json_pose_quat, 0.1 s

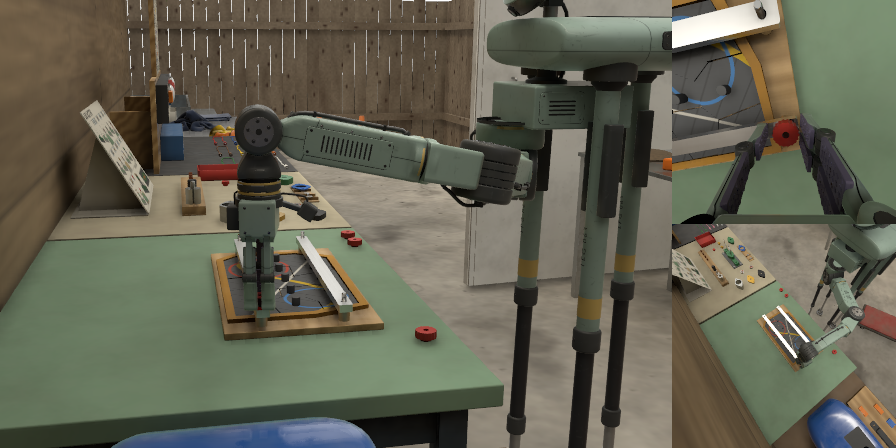R 755 323 63, 0 0 -100, 20 98 0, 40. Base. Camera 864 1446 428, -19 -96 -22, -98 19 0
{"arm": {"position": [0.755, 0.323, 0.063], "rotation": [0.001, 0.100, 0.995, 0.002], "gripper": 0.040}, "base": [0.000, 0.000, 0.000]}

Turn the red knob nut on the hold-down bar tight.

{"arm": {"rotation": [0.000, -0.144, 0.990, 0.002]}}
